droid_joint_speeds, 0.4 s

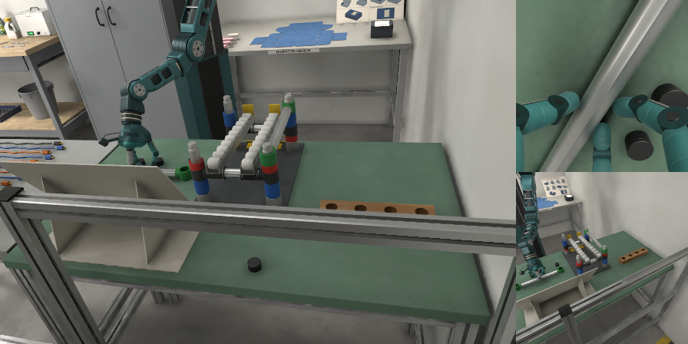R joints 81 30 55 19 -49 149, 191 -509 26, 0 0 -100, -53 85 0, 32, tips 0 -34 152, 19 11 152, -15 9 153. Torso joints 811. Base. Camera 1270 -952 664, -64 55 -54, 70 71 -11

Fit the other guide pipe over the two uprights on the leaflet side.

[0.00, 0.00, 0.00, 0.00, 0.00, 0.00, 0.85, 0.000, 0.000, 0.000, -0.011, -0.006, 0.000, 0.010, -0.006, 0.001, 0.000, 0.000, 0.000, 0.000]
